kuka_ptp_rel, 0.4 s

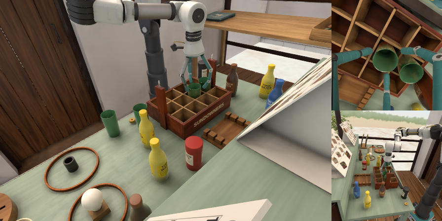R joints 51 74 -72 126 69 -80 -17, 425 -347 120, 0 0 -100, 34 94 1, 72, tips 0 -43 199, 36 21 199, -37 21 199. Torso joints 494. Base. Camera 719 -1056 566, -43 67 -60, 87 48 -9

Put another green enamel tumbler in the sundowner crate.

PTP_REL {A1 1.59, A2 6.10, A3 3.24, A4 5.48, A5 4.72, A6 -2.06, A7 6.64}
GRIP(72.8)
SET_index({index_x 1.2, index_y -0.5, index_z -0.1})
